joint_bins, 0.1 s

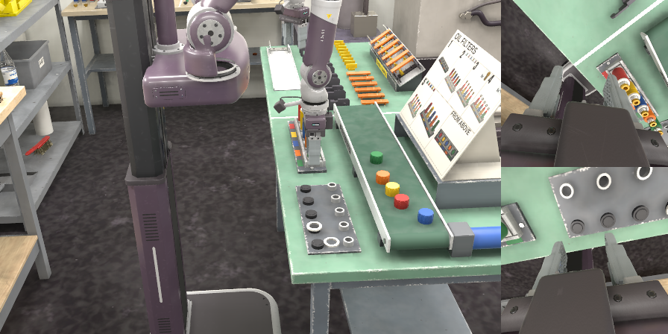R joints -3 33 41 114 -5 -7 11, 306 -174 985, -1 1 -100, -5 -100 -1, 53. L joints 40 22 23 111 0 23 0, 322 410 1111, 1 1 -100, 64 -77 0, 57. Torso joints 912. Base. Camera 112 -1519 1683, 2 88 -47, 100 -4 -4

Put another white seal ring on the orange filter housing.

150 135 128 122 130 127 113 143 128 128 128 128 128 128 128 154 128 128 128 128
